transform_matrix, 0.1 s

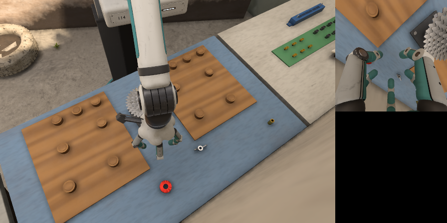R 624 -62 140, -1 0 -100, -13 99 0, 72, tips 0 -44 147, 42 -14 147, 26 35 147, -26 35 147, -42 -14 147. Base. Camera 850 -138 770, -43 20 -88, 33 94 5
matrix: -0.991 -0.130 -0.006 0.624 -0.130 0.991 0.003 -0.062 0.006 0.004 -1.000 0.140; gripper: 0.072; thumb: 0.000 -0.044 0.147; index: 0.042 -0.014 0.147; middle: 0.026 0.035 0.147; ring: -0.026 0.035 0.147; little: -0.042 -0.014 0.147
base: 0.000 0.000 0.000

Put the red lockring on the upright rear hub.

matrix: -0.955 -0.297 -0.001 0.671 -0.297 0.955 0.002 -0.065 0.001 0.002 -1.000 0.112; thumb: 0.000 -0.045 0.147; index: 0.042 -0.013 0.147; middle: 0.026 0.036 0.147; ring: -0.026 0.036 0.147; little: -0.042 -0.013 0.147
